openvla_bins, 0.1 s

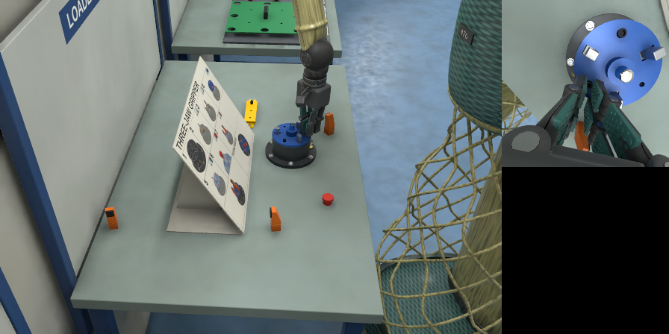R 170 -113 1490, 0 77 64, -64 -49 59, 9. Base. Camera 944, 0 -77 -63

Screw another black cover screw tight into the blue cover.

129 129 128 127 151 147 0 128 128 128
